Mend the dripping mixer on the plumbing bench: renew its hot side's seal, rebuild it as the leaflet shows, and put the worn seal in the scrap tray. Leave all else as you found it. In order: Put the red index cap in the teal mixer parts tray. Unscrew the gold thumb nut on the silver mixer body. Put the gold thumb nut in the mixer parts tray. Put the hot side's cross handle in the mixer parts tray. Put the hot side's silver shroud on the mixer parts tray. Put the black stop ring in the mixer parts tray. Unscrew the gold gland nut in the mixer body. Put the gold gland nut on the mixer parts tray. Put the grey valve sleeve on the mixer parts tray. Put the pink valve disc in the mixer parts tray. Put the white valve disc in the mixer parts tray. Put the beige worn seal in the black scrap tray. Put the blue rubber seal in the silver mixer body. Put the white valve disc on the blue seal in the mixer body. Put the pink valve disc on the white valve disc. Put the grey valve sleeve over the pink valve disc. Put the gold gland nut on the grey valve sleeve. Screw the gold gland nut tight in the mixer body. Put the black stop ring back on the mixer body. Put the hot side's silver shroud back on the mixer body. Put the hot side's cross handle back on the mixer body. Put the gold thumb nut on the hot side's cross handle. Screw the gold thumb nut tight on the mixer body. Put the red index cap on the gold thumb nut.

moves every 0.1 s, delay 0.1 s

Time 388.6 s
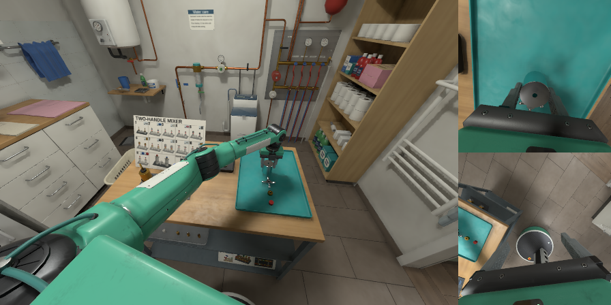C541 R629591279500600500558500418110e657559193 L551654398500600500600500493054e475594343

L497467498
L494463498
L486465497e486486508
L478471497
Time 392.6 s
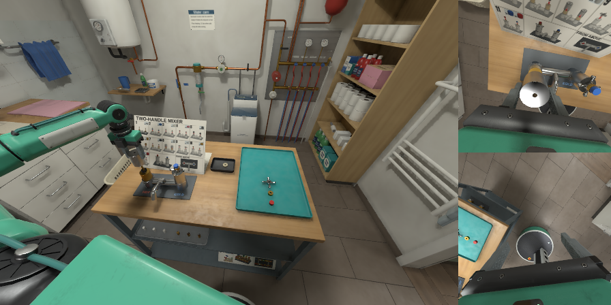C541 R629591279500600500558500418110e658559193 L394619377500600500600500492054e350564295

L500510499
L501510499
L501510499
L500510498
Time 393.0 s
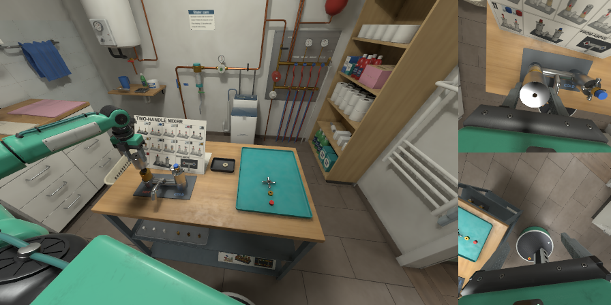C541 R629591279500600500558500418110e658559193 L394624377500600500600500493054e350564295

L500509498
L500509499
L500509499
L500508499
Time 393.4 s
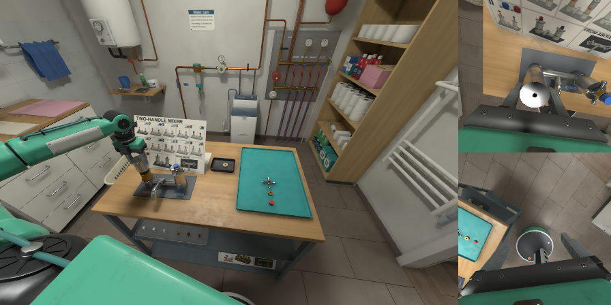C541 R629591279500600500558500418110e658559193 L394628377500600500600500493054e350565295

L500505499
hold
L500499499
hold
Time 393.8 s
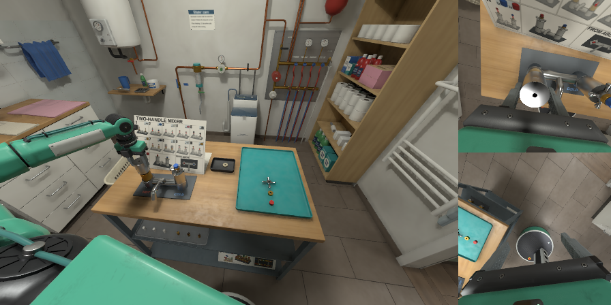C541 R629591279500600500558500418110e658559193 L394631377500600500600500493054e350565295

hold
hold
L501499498
L502499498
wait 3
L500500499
L500501499
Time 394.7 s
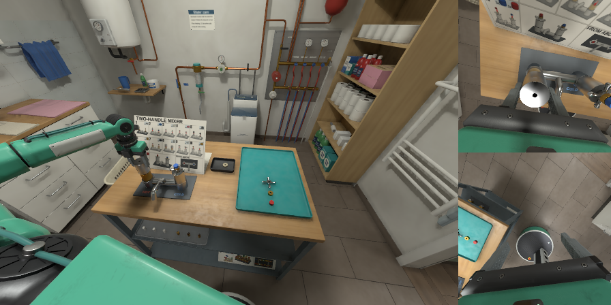C541 R629591279500600500558500418110e658559193 L395631377500600500600500493054e351565295

L500502499
L500503499
L500503499
L500503499
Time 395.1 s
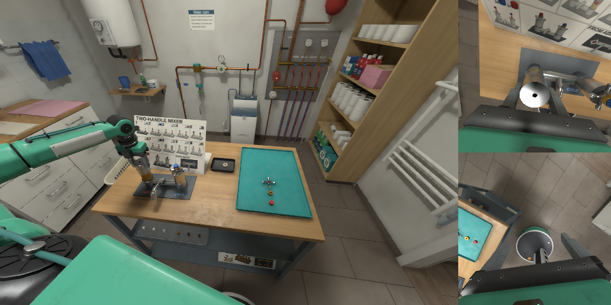C541 R629591279500600500558500418110e658559193 L395633377500600500600500493054e351566296

L501503499
L501503499
L501502499
L500502500
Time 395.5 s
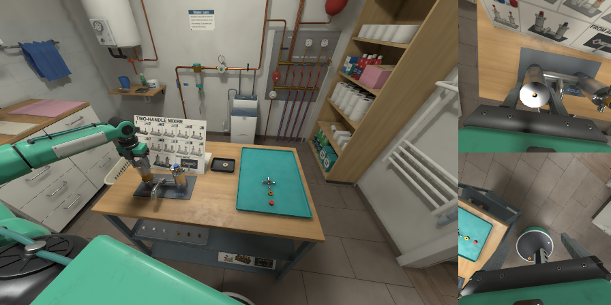C541 R629591279500600500558500418110e658559193 L395634377500600500600500493054e351566296

L500503500
L501503499
L501504499
L501505500
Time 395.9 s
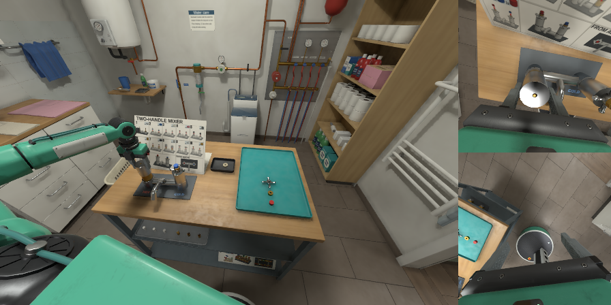C541 R629591279500600500558500418110e657559194 L395635377500600500600500493054e351566297

hold
L501500500
hold
hold
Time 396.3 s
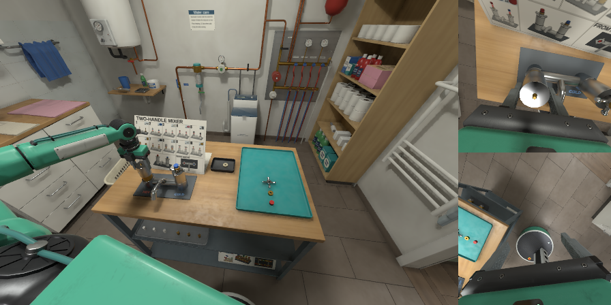C541 R629591279500600500558500418110e658559194 L395637377500600500600500493054e351567297

L501501500
L501504500
L501506500
L501507500
L501507500
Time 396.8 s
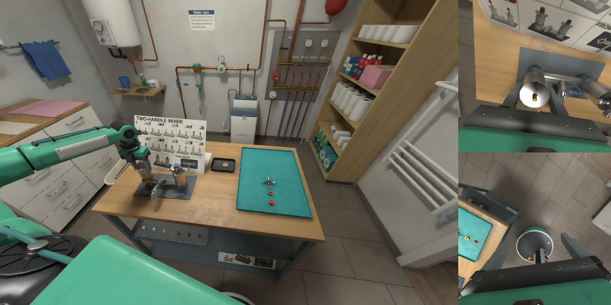C541 R629591279500600500558500418110e658559194 L395639377500600500600500493054e351567297

L501507500
L501507500
L500506500
L500504500
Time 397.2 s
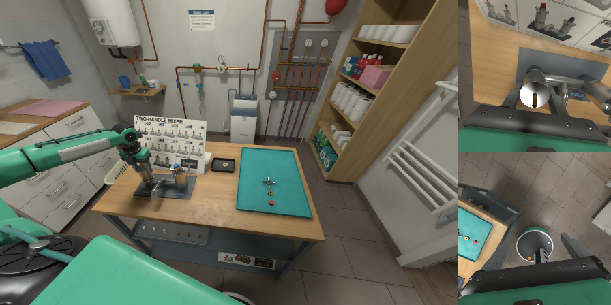C541 R629591279500600500558500418110e658559194 L395642377500600500600500493054e351568297

L500503500
L501502500
L501502500
L501502500
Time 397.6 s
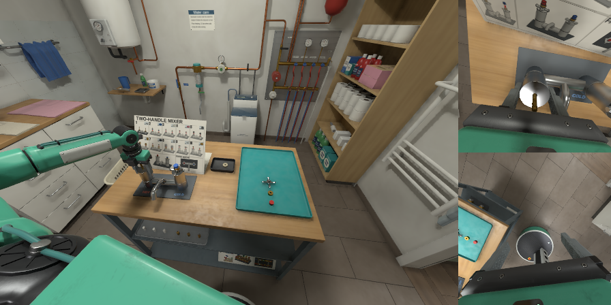C541 R629591279500600500558500418110e658559194 L395644377500600500600500493054e351568297

L500503500
hold
hold
hold
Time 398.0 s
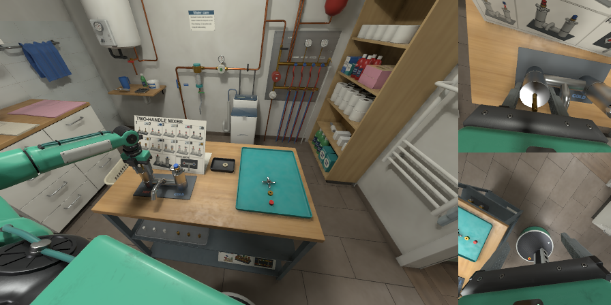C541 R629591279500600500558500418110e657559194 L394644377500600500600500493054e351568298

L500501500
L500500500500500500522
hold
hold
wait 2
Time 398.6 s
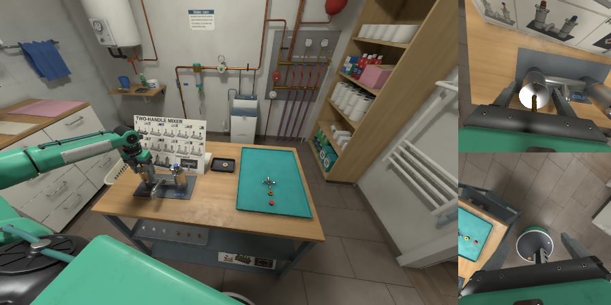C541 R629591279500600500558500418110e658559193 L395645377500600500600500493076e352568297

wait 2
L500499499
hold
L500498499
L500495499
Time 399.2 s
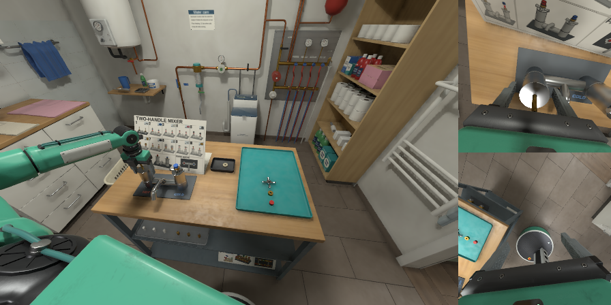C541 R629591279500600500558500418110e658559193 L395644377500600500600500493076e351568297

L500490499
L500483499
L500477498
L500473498
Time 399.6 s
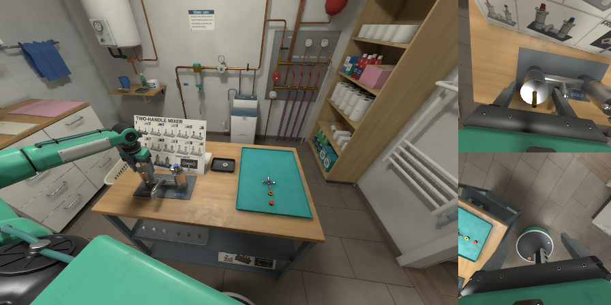C541 R629591279500600500558500418110e658559193 L395641377500600500600500493076e351567297

L500472498
L500472499
L501473500
L505476500
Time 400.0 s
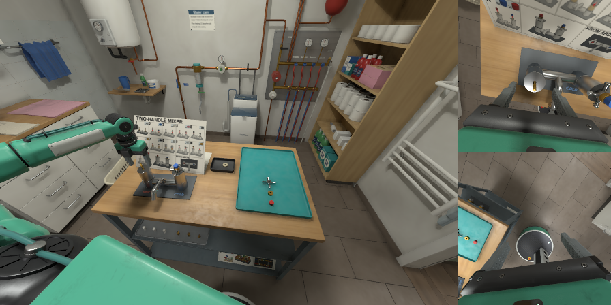C541 R629591279500600500558500418110e658559193 L395629377500600500600500493076e350565295

L510480499
L520487499
L530494499
L540498500
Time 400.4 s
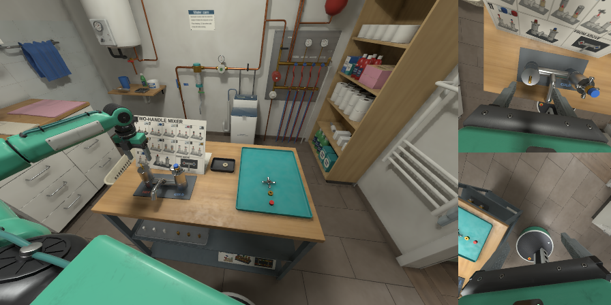C541 R629591279500600500558500418110e658559193 L399621377500600500600500493076e351566297

L547500500e515514526
L552500499
L553499500500500500514
L553500499
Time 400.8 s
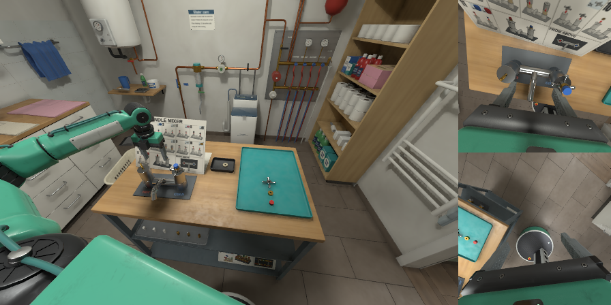C541 R629591279500600500558500418110e658559193 L418621377500600500600500493076e357572307

L553500499
L553500499
L554502500
L554503500
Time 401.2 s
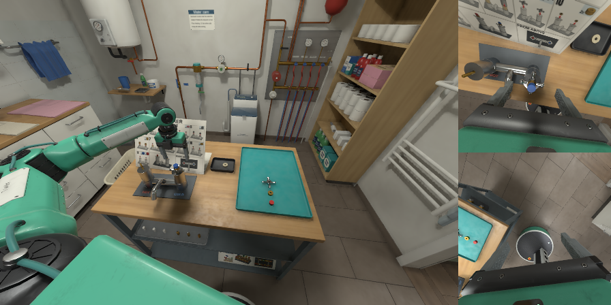C541 R629591279500600500558500418110e657559193 L441621378499600500600501493090e369580321

L553505500
L552508499
L552510499
L552510499
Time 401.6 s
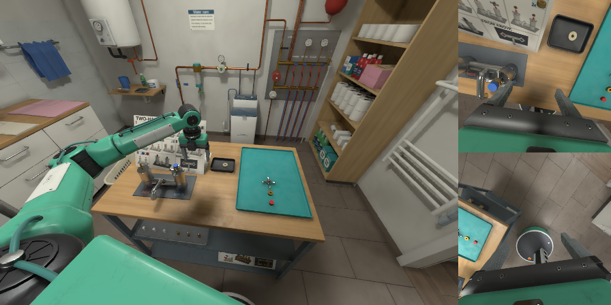C541 R629591279500600500558500418110e657559193 L464624378499600500600501493090e385587333

L551511499
L551512499e543509517
L551512500
L552512500
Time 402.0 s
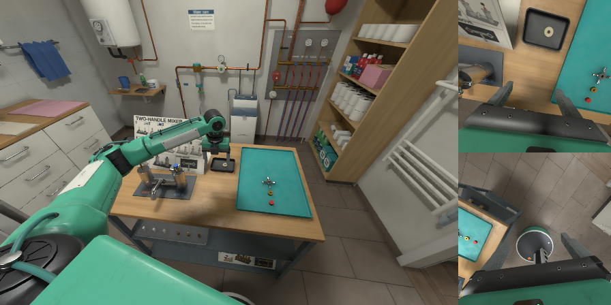C541 R629591279500600500558500418110e657559193 L487629378499600500600501493090e403592342

L552513499
L552512499
L551511499
L551511499e548502505
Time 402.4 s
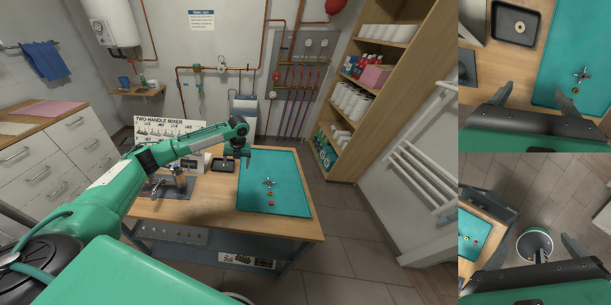C541 R629591279500600500558500418110e657559193 L509635378499600499600501493090e424596347

L551512500
L551512500
L550513500
L545515500
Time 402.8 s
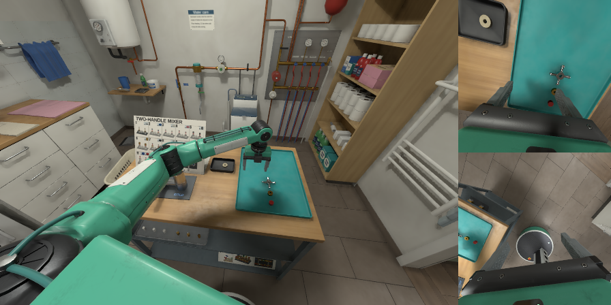C541 R629591279500600500558500418110e657559193 L532640378499600499600501493090e445597348

L537518500
L525523500
L515528500501500499500
L506527501
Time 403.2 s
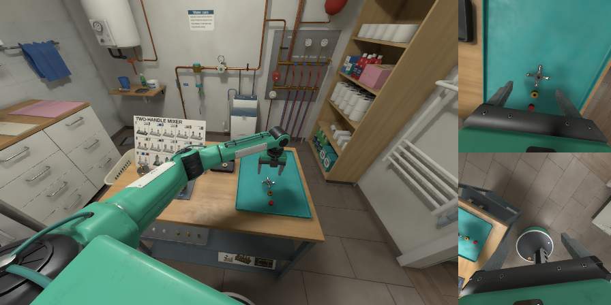C541 R629591279500600500558500418110e656559193 L548649379499600499600501493090e462599345

L500522500e504506496
L498515500
L498508500
L498505499
